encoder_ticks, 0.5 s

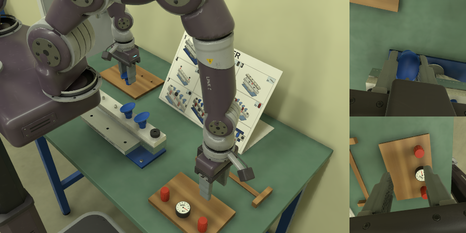R joints 64 36 34 99 0 10 -154, 211 -495 173, 0 0 -100, -100 0 0, 50. L joints -25 35 46 85 -2 14 28, 381 38 153, 1 1 -100, 0 -100 -1, 32. Torso joints 936. Base. Camera -219 -786 838, 54 53 -65, 70 -71 0
2775,2462,2440,3171,2052,2167,290,50,1759,2441,2576,3015,2020,2205,2366,32,936,0,0,2048

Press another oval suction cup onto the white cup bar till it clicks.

2775,2461,2440,3171,2052,2167,291,50,1577,2363,2612,3107,2040,2159,2528,27,936,0,0,2048
